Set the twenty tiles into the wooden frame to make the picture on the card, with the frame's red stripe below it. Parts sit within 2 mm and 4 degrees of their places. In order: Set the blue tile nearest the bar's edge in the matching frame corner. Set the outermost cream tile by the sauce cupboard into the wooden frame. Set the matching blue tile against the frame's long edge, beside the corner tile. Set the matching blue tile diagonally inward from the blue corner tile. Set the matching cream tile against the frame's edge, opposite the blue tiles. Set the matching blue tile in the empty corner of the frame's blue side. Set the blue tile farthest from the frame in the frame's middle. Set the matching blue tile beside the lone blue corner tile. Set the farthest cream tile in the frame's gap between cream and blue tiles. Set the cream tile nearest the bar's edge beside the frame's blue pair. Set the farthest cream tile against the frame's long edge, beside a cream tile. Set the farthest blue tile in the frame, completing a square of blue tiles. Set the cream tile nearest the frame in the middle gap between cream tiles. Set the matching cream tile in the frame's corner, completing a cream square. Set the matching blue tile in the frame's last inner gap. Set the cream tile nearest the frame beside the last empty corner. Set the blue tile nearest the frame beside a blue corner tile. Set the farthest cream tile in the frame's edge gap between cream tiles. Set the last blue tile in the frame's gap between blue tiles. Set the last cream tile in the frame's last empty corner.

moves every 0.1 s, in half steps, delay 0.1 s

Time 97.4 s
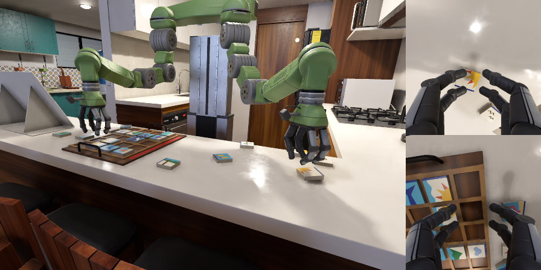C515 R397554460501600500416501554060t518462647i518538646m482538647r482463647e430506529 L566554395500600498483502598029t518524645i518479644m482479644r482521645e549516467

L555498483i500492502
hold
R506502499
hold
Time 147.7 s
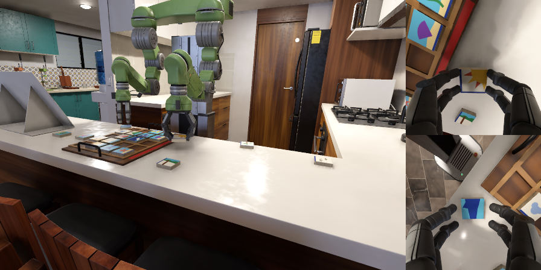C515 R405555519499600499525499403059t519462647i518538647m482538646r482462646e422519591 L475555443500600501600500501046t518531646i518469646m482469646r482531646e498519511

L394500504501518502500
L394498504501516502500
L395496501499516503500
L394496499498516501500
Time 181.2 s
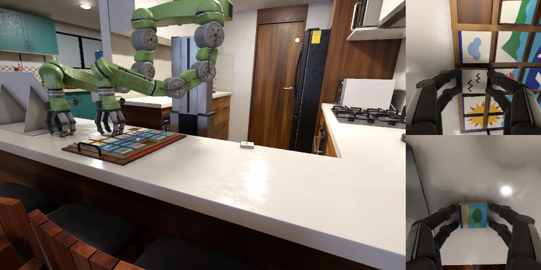C515 R350563480500600499590500456059t519462647i518537646m482538646r482462646e394513543 L407560472506600497590494456046t518531646i518469646m482469646r482532646e468515513

Rt500505500i500495500m500495500r500505500 Lt500496499i500506499m500506499r500494499
Rt500505500 Lt500501500i500499500m500499500r500501500
Rt500505500i500495500m500495500r500505500 Lt500501500i500499500m500499500r500501500
Rt500505500i500496500m500496500r500505500 Lt500501500i500498500m500498500r500501500
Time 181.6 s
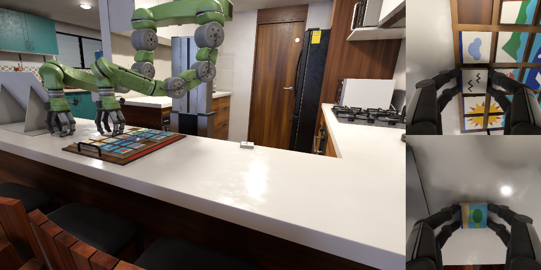C515 R350563481500600499590500456050t519467647i518533646m482534646r482467647e394513543 L407560472506600497590494456050t518534646i518468646m482468646r482534646e468515513

Rt500501500i500500501m500500501r500501500
Rt500506499i500491499m500491499r500509499
R503498501t500513497i500481496m500481496r500518496
Rt500517495i500475493m500475493r500524493
hold
L501498502i500499500r500499500
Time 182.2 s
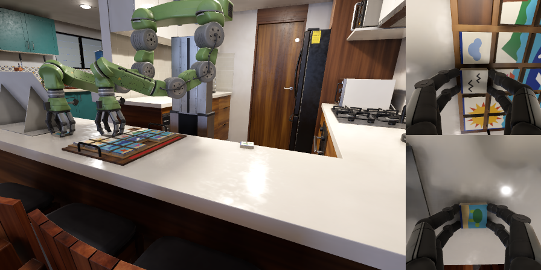C515 R350563480500600499590500456046t519469646i518532647m482532646r482469646e394513543 L407560472506600498590494456051t518534646i518467646m482467646r482535646e468515513

hold
R503496501 L502496503
R503488501 L504490502
R503476501 L504484500r500498499
R507458500500496500500 L515476491500498500500
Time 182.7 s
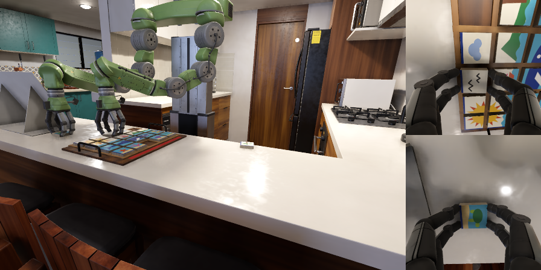C515 R350561480500600498590500456046t519469646i518532647m482532646r482469646e394512543 L407559472506600498590494456052t518534646i518466646m482467646r482534646e468514513

R515448498501490502500 L533470477501498502500m500499500r500499500
R531460493501476502500 L561476458502496503500r500501501
R547482488500462500500 L586486441503496505500
R565496484502446499500e511500498 L604494432504494507500e559500485
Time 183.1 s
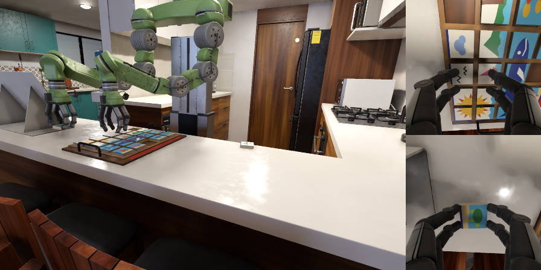C515 R355554479499600498596500471046t519469646i518532647m482532646r482469646e396509543 L417554465504600499591496458052t518534646i518466646m482466646r482534647e475514511

R578496478500432500500 L613496431504494507500
R589500476500422500500 L615500439502494503500
R590500475500418500500 L615502446501494502500t500501500
R592498474500416500500 L613500455500494500500
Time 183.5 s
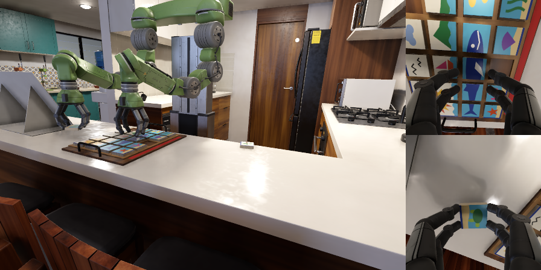C515 R372554474500600499597500523046t519469646i518532647m482532646r482469646e403509543 L440554451499600501592501462052t518534646i518466646m482466646r482534647e487514510

R594498473500416500500 L612500460499494498500
R595500475499418498500 L610502466499494498500
R596500477501418497500 L611502470499494498500
R595500475500416500500 L613502478499494498500
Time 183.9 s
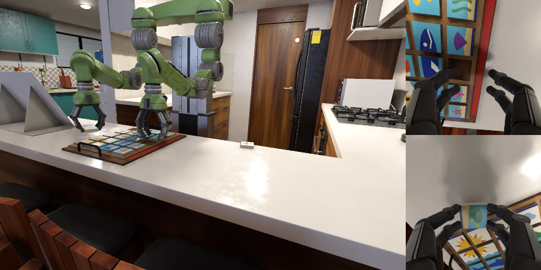C515 R391554468501600499567500574046t519469646i518532647m482532646r482469646e410508542 L463555444499600501594502466053t518535646i518466646m482466646r482534647e496515511

R594496473500416500500 L615498486499494498500
R592498474499416498500 L615500493501494497500
R590496475499418498500 L616500497501494497500
R593500476499418498500 L615500500501494497500
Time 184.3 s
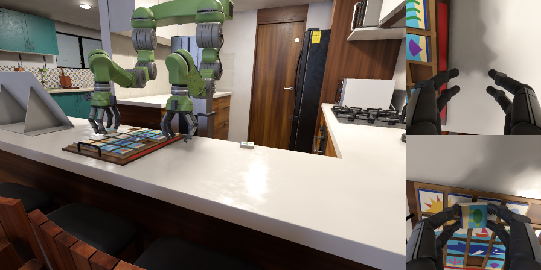C515 R411554463501600500514500599046t519469646i518532647m482532646r482469646e416505538 L487555441499600501595502470053t518535646i518466646m482466646r482534647e503515514

R596500477499418498500 L614500506499494498500
R595502475500416500500 L613498513499494498500
R594498473500416500500 L616496521501494497500
R592496474500418504500 L620496528501494497500
